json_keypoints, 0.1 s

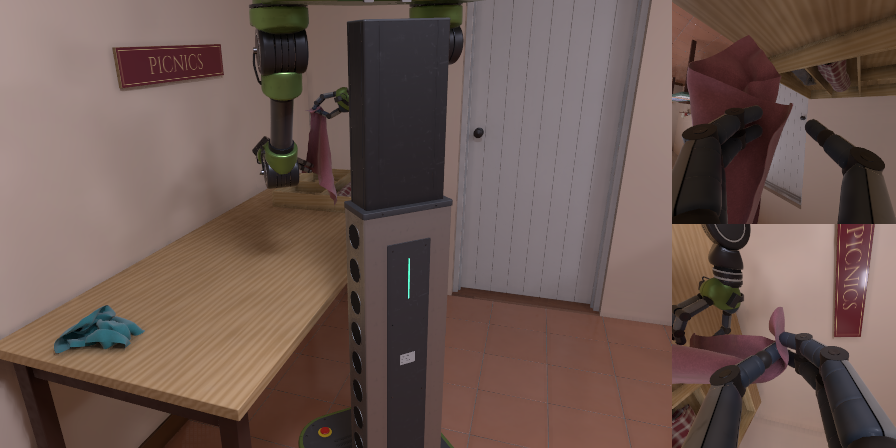R 628 -63 491, 62 73 -28, 22 18 96, 0, tips 0 -8 144, 12 3 146, -12 2 148. L 685 -21 260, 16 -87 -47, 98 18 0, 47, tips 0 32 145, 12 -31 147, -12 -31 147. Base. Camera -1192 591 726, 88 -34 -34, -38 -93 -3
{"right": {"points": [553.3, -151.1, 523.7, 625.5, -64.7, 481.1, 629.9, -61.1, 500.3], "thumb": [0.0, -7.8, 144.4], "index": [11.5, 3.0, 146.3], "middle": [-11.5, 1.9, 147.5]}, "left": {"points": [666.1, 82.7, 316.4, 717.7, -15.4, 259.6, 652.3, -27.3, 259.6], "thumb": [0.0, 32.3, 145.4], "index": [11.5, -31.4, 146.5], "middle": [-11.5, -31.2, 146.6]}, "base": [0.0, 0.0, 0.000]}

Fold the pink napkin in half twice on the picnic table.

{"right": {"points": [553.3, -151.1, 523.8, 625.5, -64.6, 481.2, 629.8, -61.1, 500.4], "thumb": [0.0, 9.3, 135.0], "index": [11.5, -11.7, 138.5], "middle": [-11.5, -15.5, 138.2]}, "left": {"points": [666.6, 75.4, 314.1, 718.3, -22.8, 257.6, 652.5, -34.7, 257.7], "thumb": [0.0, 32.6, 145.4], "index": [11.5, -31.8, 146.6], "middle": [-11.5, -31.6, 146.7]}, "base": [0.1, -0.1, 0.000]}
